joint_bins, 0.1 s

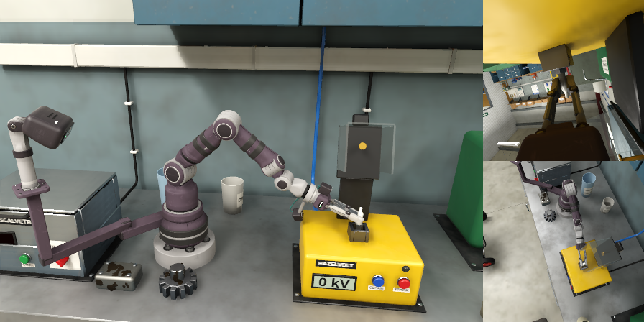R joints -26 39 15 104 7 -30 -5, 356 266 1082, 75 55 -38, -59 81 0, 11. Camera 804 -436 1534, -73 58 -37, 62 78 0

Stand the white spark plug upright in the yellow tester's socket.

128 128 128 128 128 128 128 0
